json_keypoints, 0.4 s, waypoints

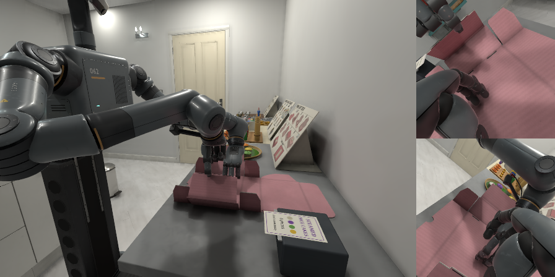R 515 -69 118, 0 7 -100, 1 100 7, 43, tips 17 4 116, 27 83 115, 6 44 75, -13 40 67. L 560 45 18, 1 1 -100, 1 100 1, 73, tips 16 -3 124, 28 -93 124, 6 -92 124, -13 -40 66. Base. Camera 637 -622 362, -23 94 -25, 97 23 -2
{"right": {"points": [515.3, -77.7, 237.7, 514.9, -100.5, 115.8, 515.4, -37.9, 120.3], "thumb": [16.5, 4.1, 116.0], "index": [27.1, 82.9, 115.4], "middle": [5.6, 43.7, 74.9], "ring": [-13.1, 40.2, 66.6]}, "left": {"points": [558.6, 44.2, 138.3, 560.7, 91.2, 18.5, 559.4, -1.5, 18.0], "thumb": [16.3, -3.3, 124.3], "index": [27.9, -93.5, 124.3], "middle": [5.6, -91.5, 123.6], "ring": [-13.1, -40.1, 65.8]}, "base": [0.0, 0.0, 0.000]}

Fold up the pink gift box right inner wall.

{"right": {"points": [511.6, -4.2, 215.3, 511.5, -43.4, 98.3, 512.4, 13.4, 93.2], "thumb": [18.5, 10.2, 115.2], "index": [26.8, 83.0, 115.1], "middle": [5.6, 43.8, 75.2], "ring": [-13.1, 40.1, 65.8]}, "left": {"points": [559.5, 48.4, 126.5, 560.3, 97.7, 6.9, 558.3, 1.0, 6.2], "thumb": [16.8, -0.7, 124.0], "index": [28.3, -93.7, 124.3], "middle": [5.6, -92.8, 124.2], "ring": [-13.1, -40.1, 65.9]}, "base": [0.0, 0.0, -0.001]}
